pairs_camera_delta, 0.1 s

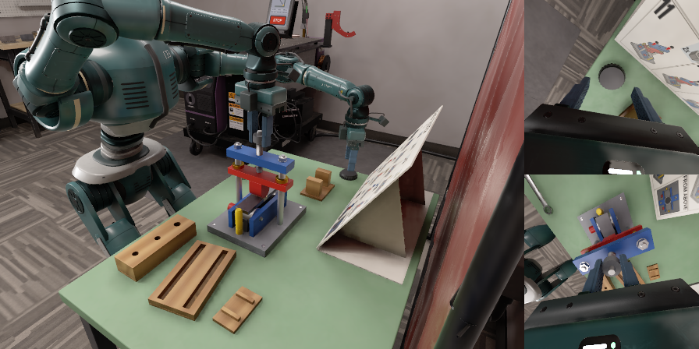R -5 -81 739, -1 87 49, 73 34 -59, 29. L 280 -43 1041, -1 88 48, -14 47 -87, 75. Base. Camera 522, 1 -87 -49

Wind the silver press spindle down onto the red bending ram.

R: position x=+0 y=+0 z=-1 grip=+15 | L: position x=+0 y=+0 z=+0 | base forward=+0 left=+0 turn_left=+0.0
